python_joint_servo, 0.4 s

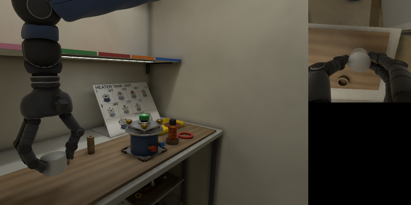R joints 103 -2 -117 72 -68 21 75, 847 159 126, -1 0 -100, 0 100 0, 48, tips 0 -38 176, 15 32 178, -15 34 178. Torso joints 724. Base. Camera 369 310 344, 66 -73 -17, -74 -67 1
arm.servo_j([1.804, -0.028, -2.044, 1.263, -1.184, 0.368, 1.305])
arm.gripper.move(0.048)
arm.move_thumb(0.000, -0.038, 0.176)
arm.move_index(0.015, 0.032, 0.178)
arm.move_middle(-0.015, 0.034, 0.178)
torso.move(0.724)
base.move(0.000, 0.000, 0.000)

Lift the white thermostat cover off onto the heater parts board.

arm.servo_j([1.729, -0.045, -2.081, 1.235, -1.126, 0.314, 1.310])
arm.gripper.move(0.033)
arm.move_thumb(0.000, -0.016, 0.170)
arm.move_index(0.015, 0.015, 0.173)
arm.move_middle(-0.015, 0.017, 0.173)
